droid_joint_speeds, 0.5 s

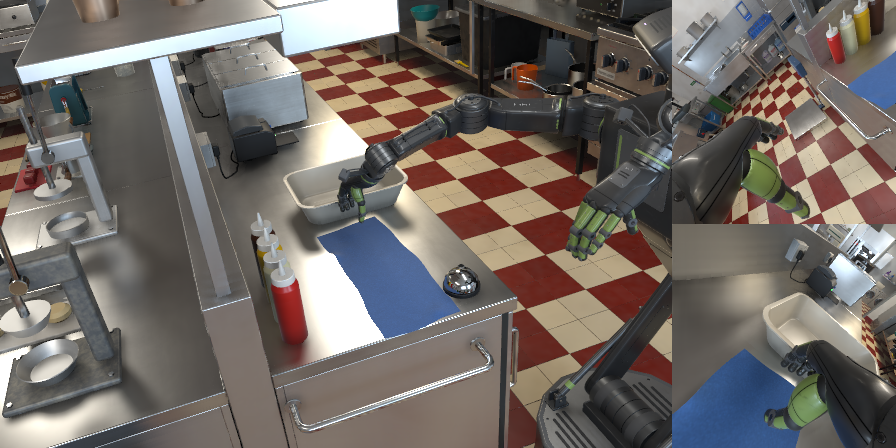R joints 94 39 -103 56 59 -80 99, 652 -434 978, 11 0 -99, 27 -96 3, 66, tips 15 6 125, 21 87 126, 4 87 125, -13 88 121, -28 89 109. L joints 124 63 -82 113 91 -96 50, 423 271 1231, 0 0 -100, -100 0 0, 96, tips 15 12 123, 21 -106 124, 4 -106 125, -13 -107 122, -28 -104 102. Torso joints 428. Camera 1050 969 1836, -20 -83 -52, -94 31 -12

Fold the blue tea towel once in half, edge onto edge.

[-0.20, -0.21, 0.04, -0.41, -0.01, 0.04, 0.16, 0.31, 0.000, 0.000, 0.000, 0.000, 0.000, 0.000, 0.000, 0.000, 0.000, 0.000, 0.000, 0.000, 0.000, 0.000, 0.000, 0.00, 0.00, 0.00, 0.00, 0.00, 0.00, 0.00, 0.00, 0.000, 0.000, 0.000, 0.000, 0.000, 0.000, 0.000, 0.000, 0.000, 0.000, 0.000, 0.000, 0.000, 0.000, 0.000, 0.000]
